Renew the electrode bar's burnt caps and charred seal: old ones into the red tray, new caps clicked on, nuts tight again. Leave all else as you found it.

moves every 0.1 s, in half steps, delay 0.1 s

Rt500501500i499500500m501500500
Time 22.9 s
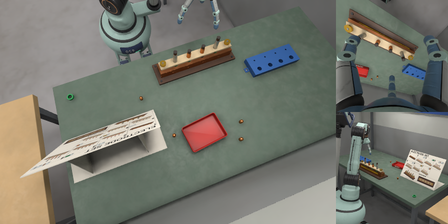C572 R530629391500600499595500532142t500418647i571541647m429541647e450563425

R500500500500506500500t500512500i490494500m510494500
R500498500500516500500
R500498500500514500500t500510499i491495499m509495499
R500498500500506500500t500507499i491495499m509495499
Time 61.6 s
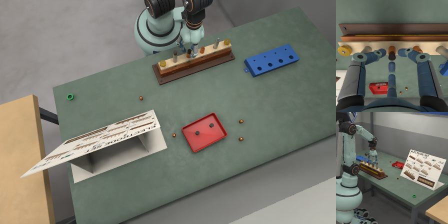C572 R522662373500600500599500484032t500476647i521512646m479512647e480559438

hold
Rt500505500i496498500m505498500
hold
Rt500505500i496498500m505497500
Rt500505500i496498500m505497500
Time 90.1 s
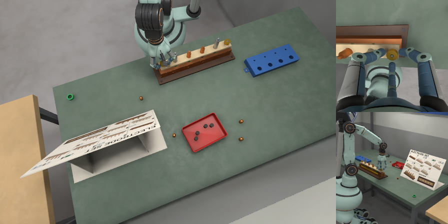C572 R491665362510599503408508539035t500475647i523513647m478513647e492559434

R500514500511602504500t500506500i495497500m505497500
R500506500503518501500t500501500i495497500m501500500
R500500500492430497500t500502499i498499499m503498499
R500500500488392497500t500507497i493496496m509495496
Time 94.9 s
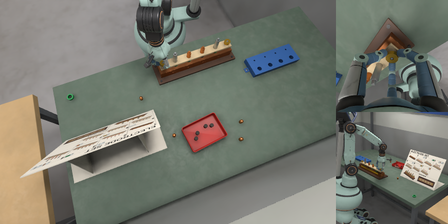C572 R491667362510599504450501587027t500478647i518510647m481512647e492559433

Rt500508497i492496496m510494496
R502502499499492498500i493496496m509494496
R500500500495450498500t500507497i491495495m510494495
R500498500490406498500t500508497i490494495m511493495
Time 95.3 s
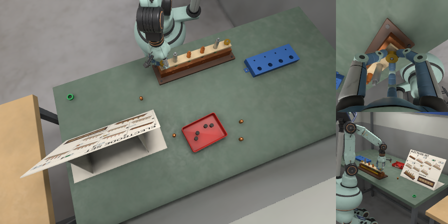C572 R491667362510599504448502585025t500480646i517510646m482511647e492559433

R500498500488386497500t500509496i489493494m513493493
R500498500488384497500t500511496i487492494m515492493
R500498500488384497500t500512495i486491492m516492492
R500498500489382496500t500513495i485491492m517491492
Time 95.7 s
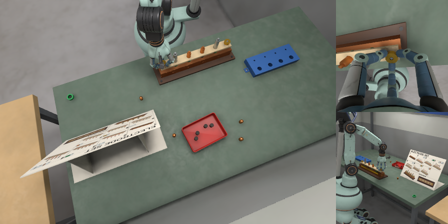C572 R491667362509600503401509512024t500480646i517510646m482510646e492559434

R500498500489382496500t500513494
R499498498489382494500m516492492
R500498500487384495500
R500498500487386495500
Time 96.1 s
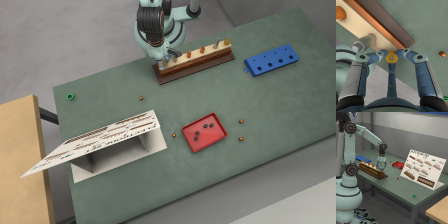C572 R491667362510599504429510430024t500480647i517509646m483510646e492559433

R499498498489384496500
R499498498489382496500
R499498498487384495500
R500498500487384495500
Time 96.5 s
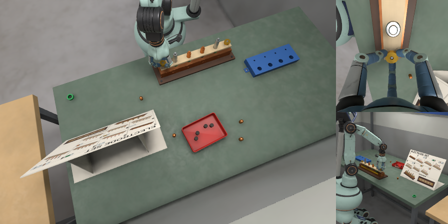C572 R491667362509599504499504400024t500480646i518509647m484510645e492559433

R499500498488386497500
R499500498489384496500
R499498498489384496500
R499498498487382495500
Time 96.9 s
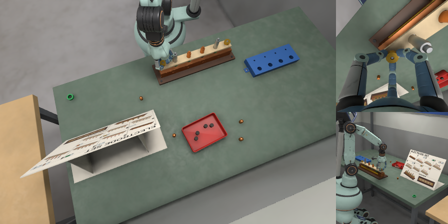C572 R491667362509599504584494445023t500481646i518509647m484511646e492559433

R500498500487384495500i482491490m514490493
R499500498488382497500t500509496i486493493m511492495
R501500497489384496500t500503499i496497498m504497498
R502498499489400496500t500498500i502500500m500500499
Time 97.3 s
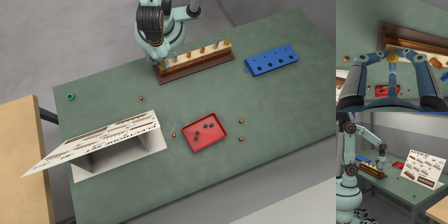C572 R491667362509599504595490530024t500481645i518511647m483512647e492559433

R502492499497482499500t500496500i503501500m498501499
R500484500507570501500t500496500i504501500m498502499
R500484500512608503500
R500488500512616503500i502501500
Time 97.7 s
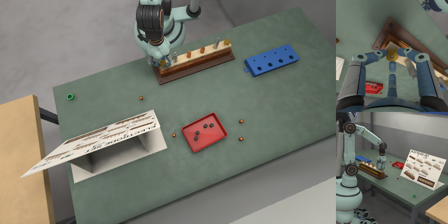C572 R491665362510599504597490524031t500477646i522511647m481513646e492559435

R500494500512614503500t500499501m498500501
R500498500512618503500t500499501
R500500500512616503500t500499501m498499501
R500500500512618503500t500499500
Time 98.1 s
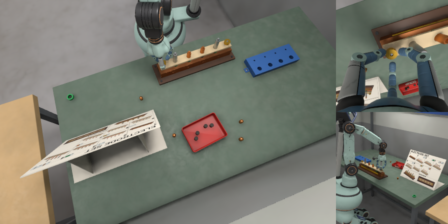C572 R491663362510599504580494440034t500475647i523512647m479513646e492559435

R500500500512618503500m499500500
R500500500512618503500
R500500500512618503500i499501499
R500500500512618503500
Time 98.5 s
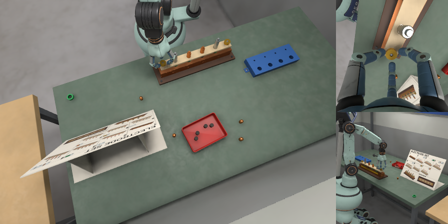C572 R492663362510599504503503400035t500474647i523512647m478513647e492559435

R500500500512616503500
R500500500512614503500
R500500500512616503500
R500500500511614504500
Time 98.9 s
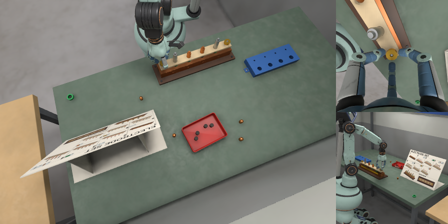C572 R492663362510599504425510435035t500474647i522513646m478513647e492559435

R500500500513618505500
R500502500512616503500
R500508500511614504500
R500514500511616504500t500505500i497498500m504497500
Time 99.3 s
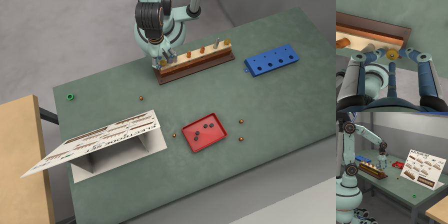C572 R491664361510599504402509519035t500474647i522513646m478513647e492559435

R500516500512616503500
R500514500511600504500t500505500i497498500m504497500
R500506500503518501500t500505500i496498500m500500499
R500500500492430497500t500501500
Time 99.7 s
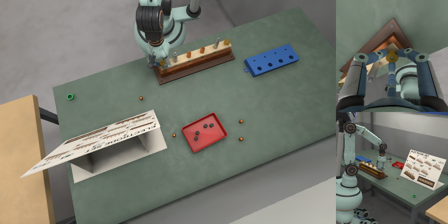C572 R492667362510599504440503580027t500479647i519511646m481511647e492559433

R500500500488392497500t500501499i500499500m502499499
R500500500488384497500t500506497i495496497m510495497
R500500500488384497500t500512495i489492494m515492494
R500500500488384497500t500515494i485490492m518491492
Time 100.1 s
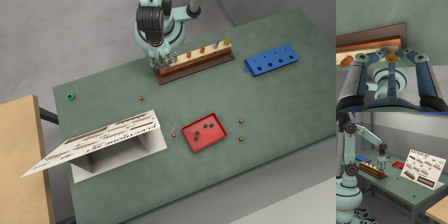C572 R492667362510599504401509512026t500480647i517511646m481510646e492559434

R498498501489384496500
R497498499489384496500
R499500498488382497500t500514493i485492492m515491492
R499500498488384497500m514491493
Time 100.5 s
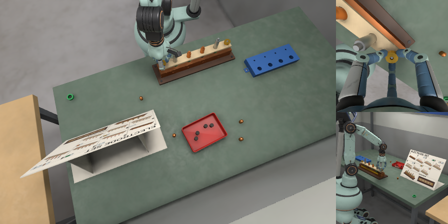C572 R492667362510599504422510438024t500480647i518509646m483510646e492559433

R499498498487382495500
R499498498489384494500
R499500498488384497500
R499500498488382497500
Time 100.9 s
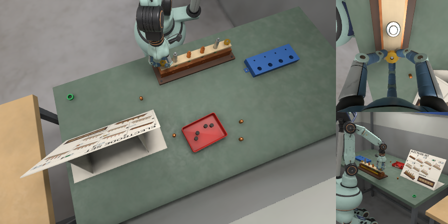C572 R492667362510599504498504400024t500480646i518510646m483510646e492559433

R499498498489384494500
R499500498489382494500
R499500498488386497500
R501498497488384497500
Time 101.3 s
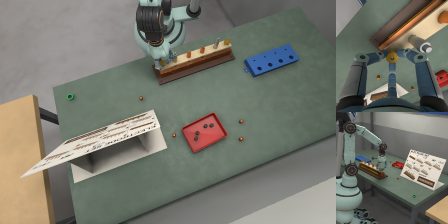C572 R491667362510599504583494445024t500481646i518510647m483511646e492559434

R501500497487382495500t500513495i484490491m513489493
R501500497487382495500t500510496i488493493m510491494
R501498497488382497500t500503499i496497498m504497498
R501500497489392496500t500499500i501500500m500501500
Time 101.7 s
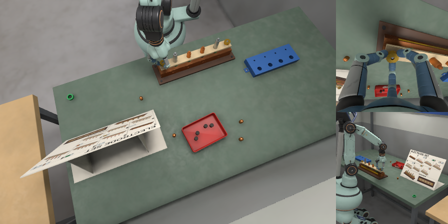C572 R491667362509599503595490531024t500481646i518511646m482511646e492559434

R502500499494434496500t500497500i503501500m498502500
R500500500497476499500t500496500i503502500m497502500
hold
R500500500500500500500
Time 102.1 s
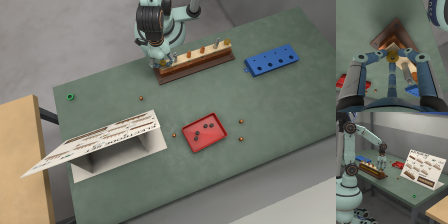C572 R491666362510599504574491566031t500477646i521513647m480513647e492559434

R500498500502508499500t500498500i501500500m499500500
R500492500505550502500m499500500
R500486500510594502500
R500484500512612503500m499500500
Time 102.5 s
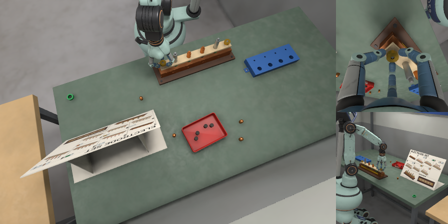C572 R491665362510599504589490545034t500475646i522513647m479513647e492559435

R500488500512618503500t500499501
R500494500512618503500
R500498500512616503500
R500500500512618503500
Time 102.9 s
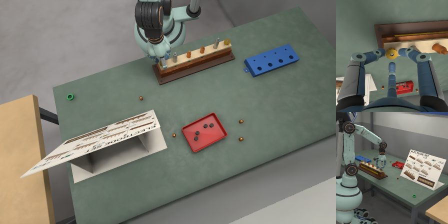C572 R491663362510599504591492458035t500474647i522513647m478513647e492559436

R500500500512614503500
R500500500512616503500
R500500500512618503500
R500500500512618503500
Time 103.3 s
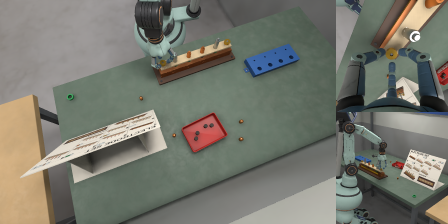C572 R491663362510599504525501403035t500474647i522513647m478513647e492559436

R500500500512616503500
R500500500512616503500
R500500500512616503500
R500500500512616503500
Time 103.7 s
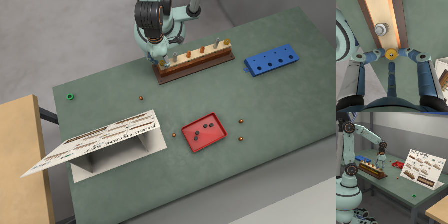C572 R491663362510599504441509420035t500474647i522513647m478513647e492559435

R500500500513616505500
R500500500513616505500
R500502500511614504500
R500508500511618504500
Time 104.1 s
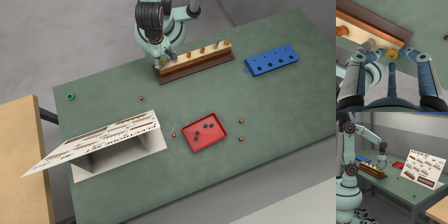C572 R491663362510599504402510485035t500474647i522513647m478513647e492559435

R500514500511616504500t500506500i495497500m504497500
R500516500512618503500
R500514500511598504500t500506500i495497500m504497500
R500506500501516502500t500501500i495497500m501500500
